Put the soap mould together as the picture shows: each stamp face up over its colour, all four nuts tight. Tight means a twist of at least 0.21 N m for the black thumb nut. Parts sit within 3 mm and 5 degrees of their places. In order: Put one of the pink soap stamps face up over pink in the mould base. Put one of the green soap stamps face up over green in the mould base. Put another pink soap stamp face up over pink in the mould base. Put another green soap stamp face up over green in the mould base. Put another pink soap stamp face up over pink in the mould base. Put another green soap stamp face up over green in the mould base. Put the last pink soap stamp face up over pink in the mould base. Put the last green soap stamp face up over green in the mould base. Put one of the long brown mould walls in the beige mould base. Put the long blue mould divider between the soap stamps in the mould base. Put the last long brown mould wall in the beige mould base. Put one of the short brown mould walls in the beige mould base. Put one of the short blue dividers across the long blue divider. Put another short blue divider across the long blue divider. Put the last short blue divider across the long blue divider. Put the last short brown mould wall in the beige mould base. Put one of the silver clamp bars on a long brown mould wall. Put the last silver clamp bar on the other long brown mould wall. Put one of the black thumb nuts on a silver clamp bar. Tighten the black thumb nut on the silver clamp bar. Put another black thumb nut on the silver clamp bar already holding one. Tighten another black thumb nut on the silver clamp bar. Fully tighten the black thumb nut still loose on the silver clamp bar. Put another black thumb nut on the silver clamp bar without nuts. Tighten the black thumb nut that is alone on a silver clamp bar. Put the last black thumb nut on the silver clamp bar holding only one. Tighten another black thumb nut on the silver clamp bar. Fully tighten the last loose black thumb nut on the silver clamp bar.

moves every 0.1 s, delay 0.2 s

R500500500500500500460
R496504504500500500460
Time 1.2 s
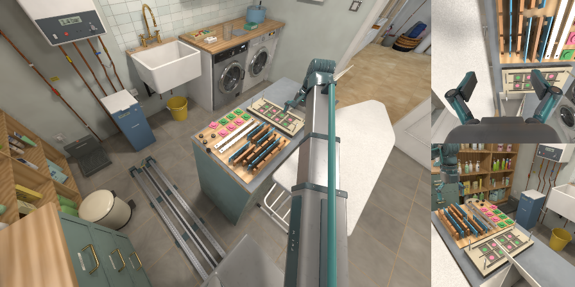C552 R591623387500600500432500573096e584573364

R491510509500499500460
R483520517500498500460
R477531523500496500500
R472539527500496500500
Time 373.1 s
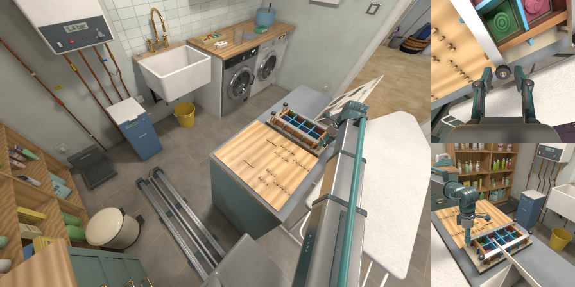C552 R652661381500600500597500526042e639606360

R483471520500465500500
R476478528500451500500
R473484532500445500500
R472490532500443500500
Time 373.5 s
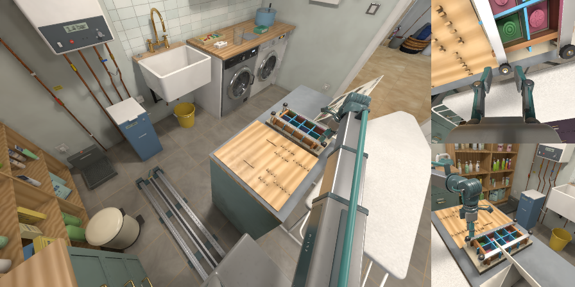C552 R649652385500600500587500549042e637599362

R472493532500442501500
R472495532500442501500
R472496533500442500500
R472497533500442500500
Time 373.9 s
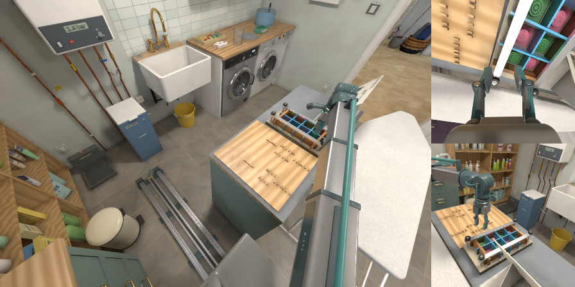C552 R641648395500600500545500589042e629595372

R472498532500442500500
R472499532500442500500
R472500532500442500500
R472501533501442500500
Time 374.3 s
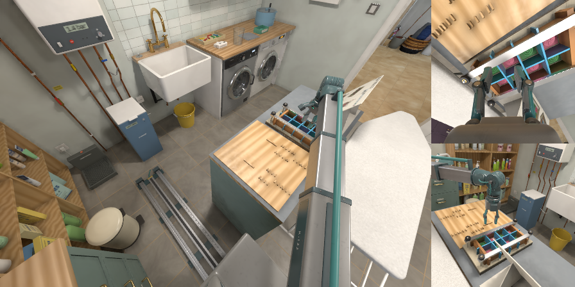C552 R630647407500600500469500595042e621593383

R473501533500442501500
R472502532500442501500
R472502532500442500500
R472503532501442500500
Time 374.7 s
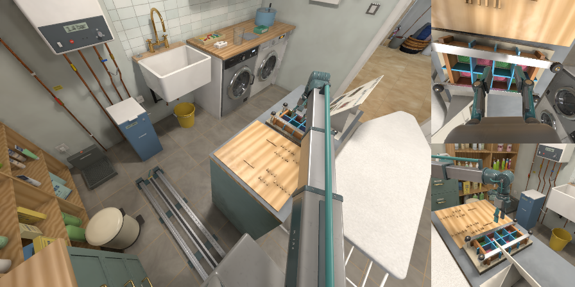C552 R620647418500600500415500553042e613593394

R472504532501442500500
R473505532500442500500
R472507532500442500500
R473509532500442500500
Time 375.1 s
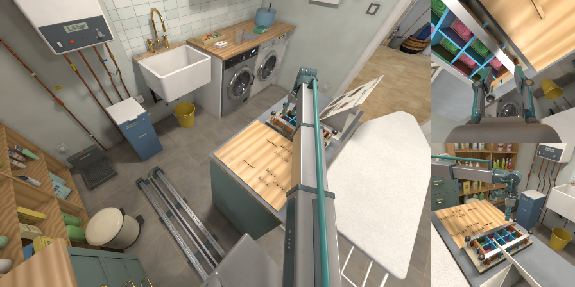C552 R611648430500600500401500487042e605594404

R473511531500444501500
R478514526500454500500
R483515519501466500500
R491512510501481500500
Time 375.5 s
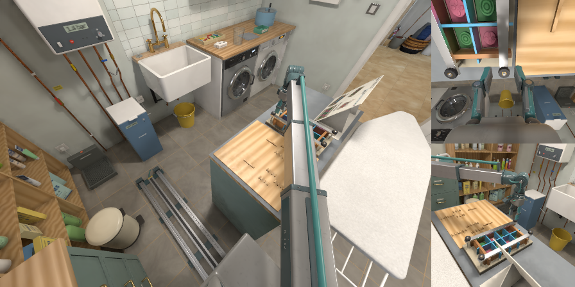C552 R602652441500600499431499428042e597597415

R496506504
hold
R500500500500499500500
hold
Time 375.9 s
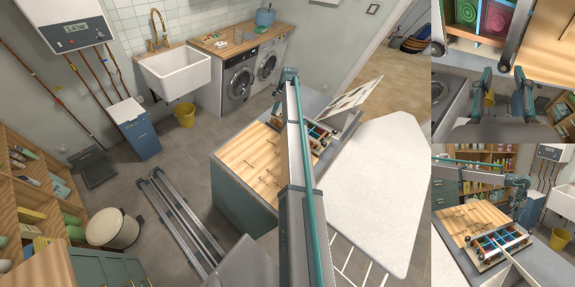C552 R598655444500600500450500414042e593600420

hold
R500508500
R499515499
R498518499
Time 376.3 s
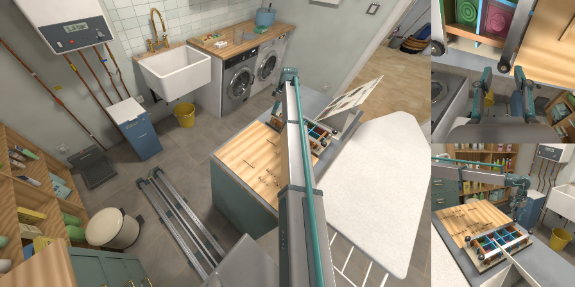C552 R598655444500600500450500413042e593600420

R499514500
R499508500
R500504500
hold
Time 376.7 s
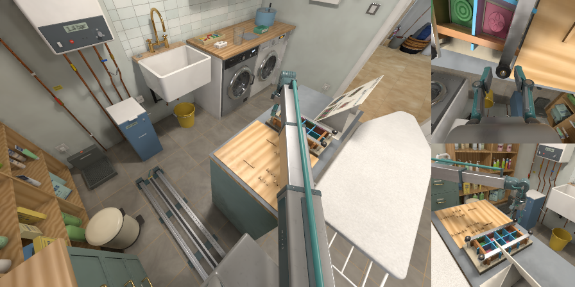C552 R598661444500600500450500413042e593605420

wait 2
R500500500500505500460
R500500500500513500460
R500500500500530500460
R500500500500547500466
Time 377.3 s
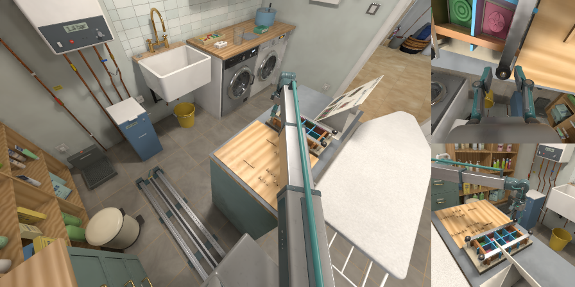C552 R598661444500600500450500413042e593606420

R500500500500559500500
R500500500500564500500
R500500500500565500500
R500500500500566500500
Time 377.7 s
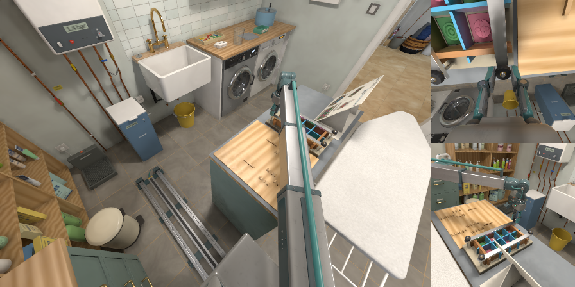C552 R598661444500600500416500446029e593606420

R500500500500566500500
R500500500500566500500
R500500500500565500500
R500500500500565500500
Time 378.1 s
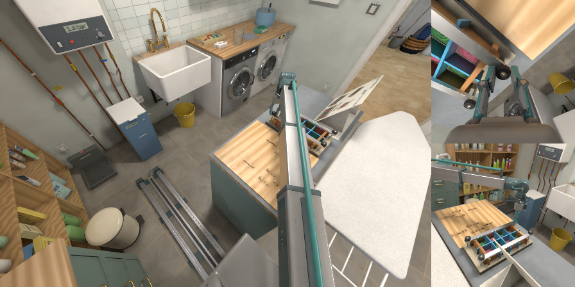C552 R598661444500600500402500520028e592606419

R500500500500565500500
R500500500500566500500
R500500500500566500500
R500500500500566500500
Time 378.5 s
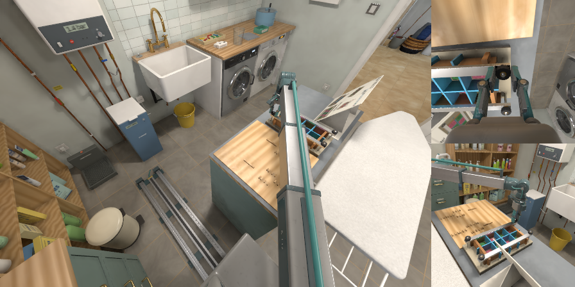C552 R598661444500600500444500583028e592606419

R500500500500566500500
R500500500500566500500
R500500500500567501500
R500500500500563501500
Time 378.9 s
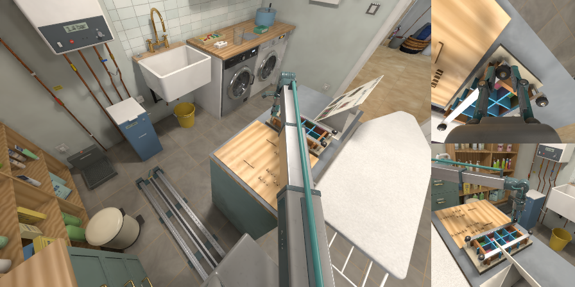C552 R598661444500600500517500599030e592606420

R500500500500546500500
hold
hold
R500500500500503500500
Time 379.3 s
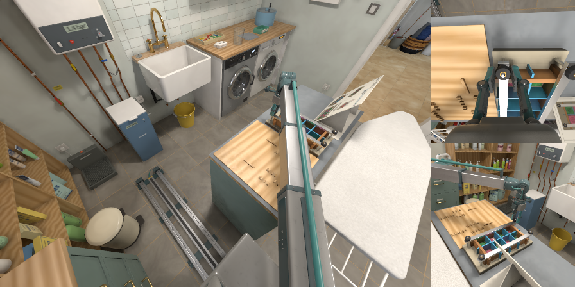C552 R598661444499600500573500568030e593606420

hold
hold
R500500500500512500500
R500500500500521500500
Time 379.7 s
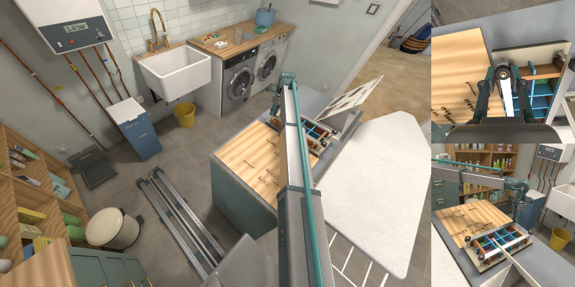C552 R598661444500600500581500558028e593606420

R500500500500521500500
hold
hold
hold
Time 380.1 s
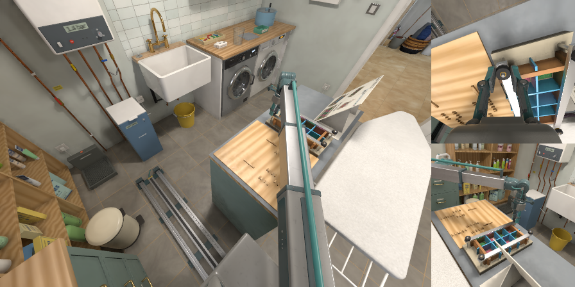C552 R598661444500600500590500544029e593606420

hold
R500500500500502500540
R500500500500502500540
R500500500500502500540
R500500500500502500540
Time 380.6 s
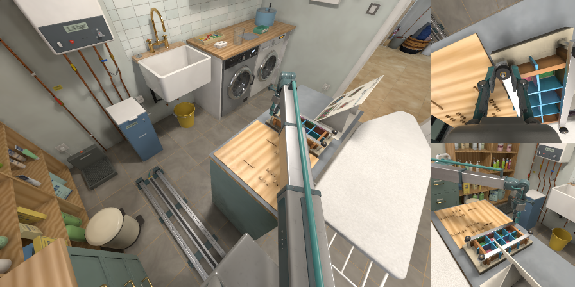C552 R598661444500600500591500541028e593606420

R500500500500501500540
R500500500500500500540
R500500500500500500528
hold
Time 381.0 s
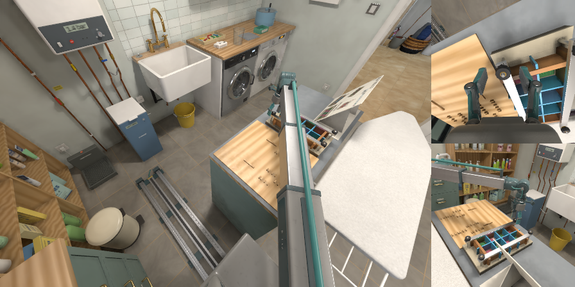C552 R598661444500600500592500540068e593606420

hold
hold
R500494500
R500483500
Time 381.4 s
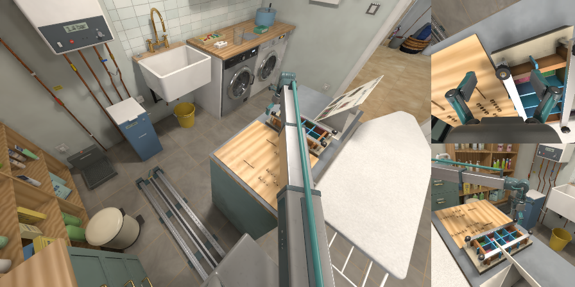C552 R598661444500600500592500540096e593606420

R499474495500490500500
R497470485500473500500
R495471475500456500500
R493473469500447500500
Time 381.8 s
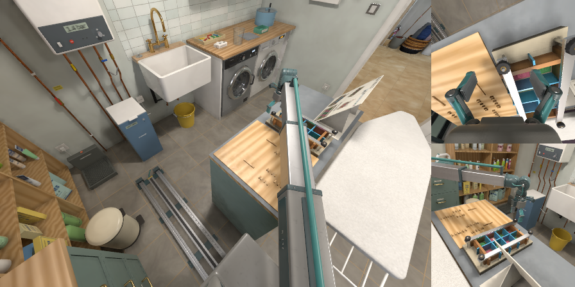C552 R598656443500600500589500545096e592602419

R493476468500445500500
R493478469500444500500
R493480469500444500500
R493482469500444500500
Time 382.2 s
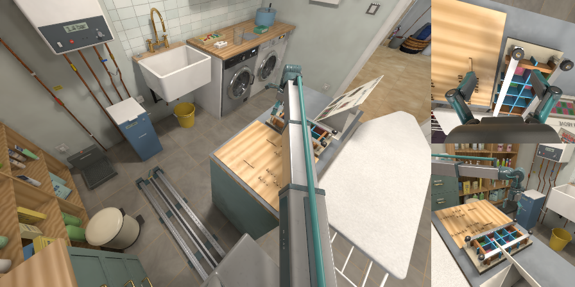C552 R596647435500600500555500584096e590593410

R493483469500444500500
R493484468499444500500
R493489470499448500500
R494496474500455500500
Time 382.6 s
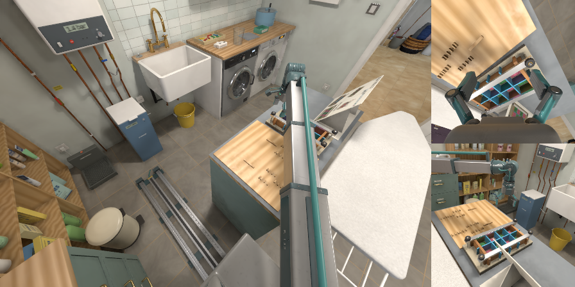C552 R593641424500600501491499600096e588588399

R496501482500467500500
R498502490500481500500
hold
hold
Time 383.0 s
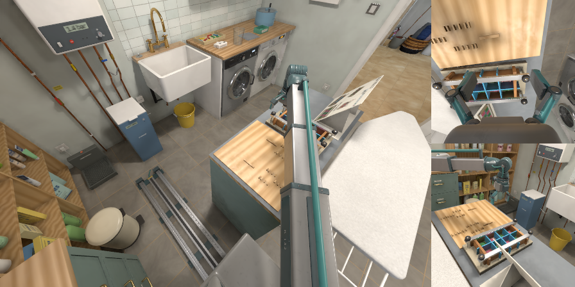C552 R591638414500600500437500578096e586586390

hold
hold
hold
hold
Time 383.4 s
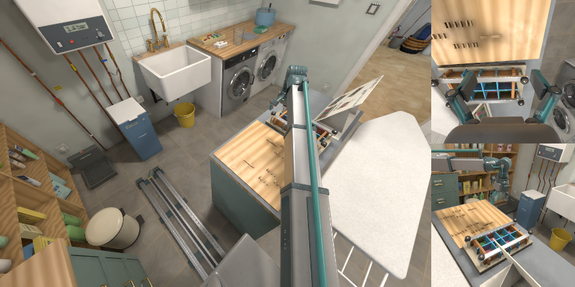C552 R591638414500600500434500575096e586586389

hold
hold
hold
hold
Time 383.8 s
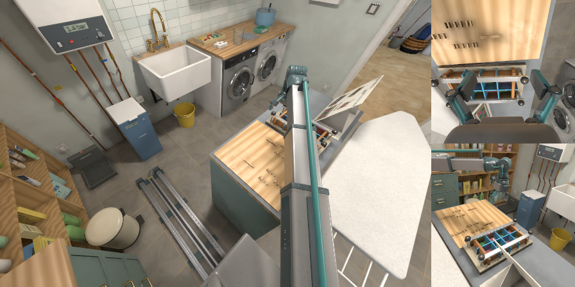C552 R591638414500600500435500576096e586586389

done
